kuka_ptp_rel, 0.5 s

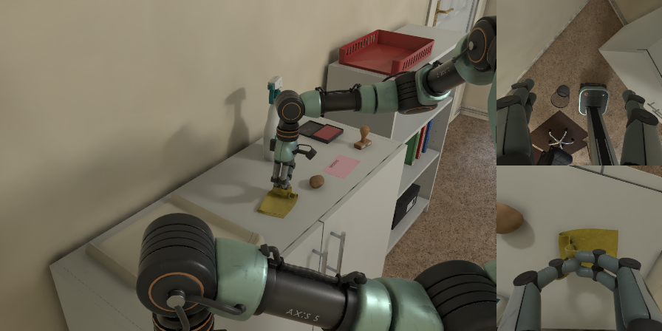R joints -2 52 88 55 -85 -61, 419 -509 50, 3 6 -100, 51 86 7, 0, tips 0 -8 130, 12 4 132, -12 2 131. L joints 57 0 58 0 -116 90, 657 236 247, 0 0 -100, 0 -100 0, 126, tips 0 75 145, 12 -74 147, -12 -74 147. Torso joints 871. Camera 623 556 778, -8 -85 -52, -99 10 0

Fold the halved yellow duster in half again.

R: PTP_REL {A1 8.59, A2 -16.69, A3 -0.63, A4 -28.98, A5 -14.10, A6 -1.01}
L: PTP_REL {A1 -0.09, A2 -0.05, A3 0.25, A4 -0.05, A5 -0.13, A6 0.02}
